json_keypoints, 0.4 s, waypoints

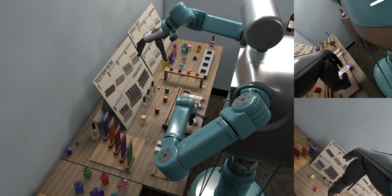R 482 14 379, 0 0 -100, 100 0 0, 96, tips 15 -12 123, 21 106 124, 4 106 125. L 275 14 69, -7 -4 -100, -3 100 -3, 12, tips 17 -28 106, 17 -66 108, 7 -43 74. Base. Camera 148 934 1030, 27 -69 -67, -93 -36 0
{"right": {"points": [482.2, 14.1, 499.4, 424.2, 14.2, 379.4, 540.2, 14.2, 379.4], "thumb": [15.0, -11.9, 123.1], "index": [21.2, 105.6, 124.3], "middle": [4.0, 106.2, 125.3]}, "left": {"points": [283.1, 18.3, 188.5, 274.4, 29.8, 68.3, 275.3, -2.1, 69.4], "thumb": [17.1, -27.7, 106.1], "index": [17.4, -66.3, 107.6], "middle": [6.6, -43.1, 74.0]}, "base": [0.0, 0.0, 0.000]}

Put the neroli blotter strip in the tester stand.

{"right": {"points": [482.1, 14.2, 499.5, 424.1, 14.2, 379.5, 540.1, 14.1, 379.4]}, "left": {"points": [286.9, 178.2, 177.4, 284.1, 193.4, 57.4, 285.0, 161.6, 57.5], "thumb": [17.2, -27.1, 106.0], "index": [17.4, -66.2, 107.7], "middle": [6.6, -42.9, 73.8]}}
